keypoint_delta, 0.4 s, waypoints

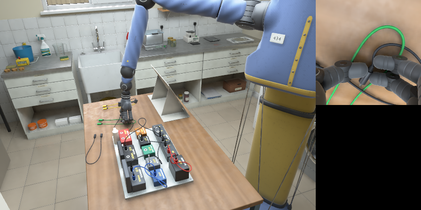R -252 865 1301, -12 99 -7, 46 -1 -89, 4, tips 0 -12 157, 15 17 157, -15 12 160. Base. Camera 871, -2 50 87, 100 3 0

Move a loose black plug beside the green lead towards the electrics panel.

R501503499503500495499500503t500511493i500496498m500487494 B500500501
